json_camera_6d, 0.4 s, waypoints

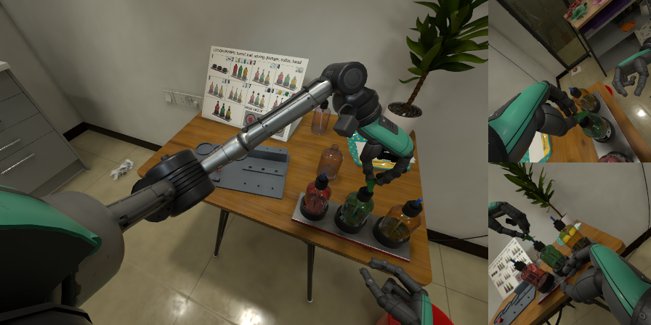R 264 222 445, -50 -49 72, 86 -40 33, 15, tips 15 32 124, 23 62 125, 6 62 125, -10 40 66, -21 39 60. L 275 29 451, 11 72 69, -92 -20 35, 3, tips 16 -38 124, 24 -56 126, 6 -56 125, -10 -40 66, -21 -39 60. Base. Head 27 39. Camera 1303, -5 -71 -71
{"right": {"position": [0.264, 0.222, 0.445], "rotation": [-0.125, -0.780, -0.614, 0.858, -0.395, 0.328], "gripper": 0.015, "thumb": [0.015, 0.032, 0.124], "index": [0.023, 0.062, 0.125], "middle": [0.006, 0.062, 0.125], "ring": [-0.010, 0.040, 0.066], "little": [-0.021, 0.039, 0.060]}, "left": {"position": [0.275, 0.029, 0.451], "rotation": [-0.384, 0.667, -0.638, -0.917, -0.196, 0.347], "gripper": 0.003, "thumb": [0.016, -0.038, 0.124], "index": [0.024, -0.056, 0.126], "middle": [0.006, -0.056, 0.125], "ring": [-0.010, -0.040, 0.066], "little": [-0.021, -0.039, 0.060]}, "base": [0.000, 0.000, 0.000], "head": [0.470, 0.679]}

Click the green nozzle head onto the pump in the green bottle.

{"right": {"position": [0.264, 0.222, 0.446], "rotation": [-0.124, -0.780, -0.613, 0.858, -0.395, 0.328], "gripper": 0.015, "thumb": [0.015, 0.032, 0.124], "index": [0.023, 0.062, 0.126], "middle": [0.006, 0.061, 0.125], "ring": [-0.010, 0.040, 0.066], "little": [-0.021, 0.039, 0.060]}, "left": {"position": [0.277, 0.031, 0.453], "rotation": [-0.384, 0.655, -0.651, -0.921, -0.225, 0.318], "gripper": 0.004, "thumb": [0.015, -0.037, 0.124], "index": [0.024, -0.057, 0.126], "middle": [0.006, -0.056, 0.125], "ring": [-0.010, -0.040, 0.066], "little": [-0.021, -0.039, 0.060]}, "base": [0.000, 0.000, 0.000], "head": [0.469, 0.679]}
